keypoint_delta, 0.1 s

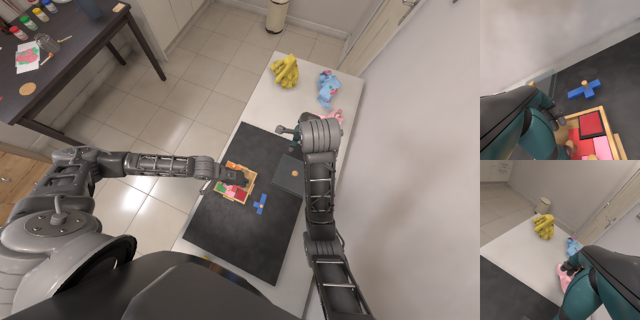R 201 513 261, 0 100 0, 41 0 91, 96, tips 15 -12 123, 21 106 124, 4 106 125, -13 107 122. L -16 740 124, 5 100 -1, -100 5 6, 31, tips 15 -24 125, 23 -70 125, 6 -70 125, -10 -40 66. Camera 824, 0 95 31, 100 0 0

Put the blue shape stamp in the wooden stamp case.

R500500500 L525487478496500502505499503t500500500i500500500m500500500r500500500
